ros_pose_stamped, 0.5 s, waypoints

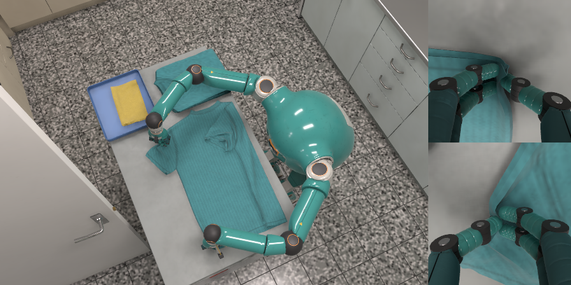R 618 -284 16, 0 0 -100, -84 55 0, 0, tips 0 -6 142, 12 7 145, -12 6 144. L 608 263 16, 0 0 -100, 100 -6 0, 0, tips 0 9 143, 12 -8 145, -12 -8 145. Base. Camera 724 538 1794, -17 -36 -92, -89 45 -1
right_pose: {position: {x: 0.6181, y: -0.2840, z: 0.0158}, orientation: {x: 0.476, y: -0.879, z: 0.002, w: 0.001}}
right_gripper: {position: 0.0000}
right_thumb: {thumb_x: 0.0000, thumb_y: -0.0056, thumb_z: 0.1424}
right_index: {index_x: 0.0115, index_y: 0.0073, index_z: 0.1445}
right_middle: {middle_x: -0.0115, middle_y: 0.0060, middle_z: 0.1440}
left_pose: {position: {x: 0.6080, y: 0.2628, z: 0.0163}, orientation: {x: 0.727, y: 0.686, z: 0.002, w: 0.000}}
left_gripper: {position: 0.0000}
left_thumb: {thumb_x: 0.0000, thumb_y: 0.0087, thumb_z: 0.1434}
left_index: {index_x: 0.0115, index_y: -0.0080, index_z: 0.1446}
left_middle: {middle_x: -0.0115, middle_y: -0.0077, middle_z: 0.1446}
base: {forward: 0.0000, left: 0.0000, turn_left: 0.000}

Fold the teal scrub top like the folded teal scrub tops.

right_pose: {position: {x: 0.5954, y: -0.2844, z: 0.0414}, orientation: {x: 0.511, y: -0.860, z: 0.002, w: 0.001}}
right_thumb: {thumb_x: 0.0000, thumb_y: 0.0042, thumb_z: 0.1372}
right_index: {index_x: 0.0115, index_y: -0.0016, index_z: 0.1415}
right_middle: {middle_x: -0.0115, middle_y: -0.0008, middle_z: 0.1410}
left_pose: {position: {x: 0.5956, y: 0.2660, z: 0.0335}, orientation: {x: 0.726, y: 0.688, z: 0.001, w: 0.000}}
left_thumb: {thumb_x: 0.0000, thumb_y: -0.0033, thumb_z: 0.1374}
left_index: {index_x: 0.0115, index_y: 0.0004, index_z: 0.1414}
left_middle: {middle_x: -0.0115, middle_y: 0.0006, middle_z: 0.1416}
base: {forward: 0.0001, left: -0.0001, turn_left: 0.000}
